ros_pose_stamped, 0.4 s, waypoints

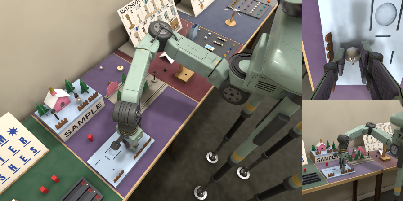R 518 328 48, 0 0 -100, 98 -21 0, 23. Base. Camera 305 590 827, 25 -52 -82, -90 -44 0
pose: {position: {x: 0.5185, y: 0.3277, z: 0.0482}, orientation: {x: 0.777, y: 0.630, z: 0.000, w: 0.001}}
gripper: {position: 0.0225}
base: {forward: 0.0000, left: 0.0000, turn_left: 0.000}

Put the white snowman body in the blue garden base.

pose: {position: {x: 0.5185, y: 0.3276, z: 0.0377}, orientation: {x: 0.777, y: 0.630, z: 0.000, w: 0.001}}
gripper: {position: 0.0000}
base: {forward: -0.0001, left: -0.0002, turn_left: 0.000}
